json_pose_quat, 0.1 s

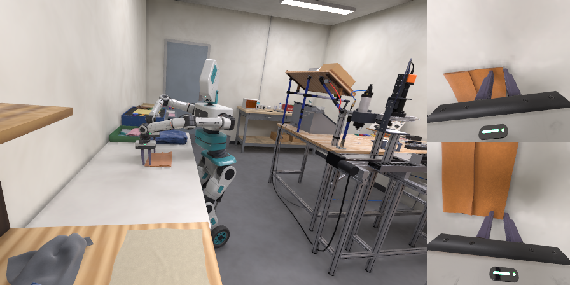R 479 -163 842, -3 10 -99, 92 -39 -6, 30. L 578 56 840, -8 -7 -99, 92 -38 -4, 30. Base. Camera 953 1465 1455, -52 -80 -29, -85 52 9
{"right": {"position": [0.479, -0.163, 0.842], "rotation": [0.050, -0.835, -0.548, -0.017], "gripper": 0.030}, "left": {"position": [0.578, 0.056, 0.840], "rotation": [0.008, 0.830, 0.555, -0.052], "gripper": 0.030}, "base": [0.000, 0.000, 0.000]}

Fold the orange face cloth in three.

{"right": {"position": [0.479, -0.163, 0.839]}, "left": {"position": [0.578, 0.056, 0.837]}}
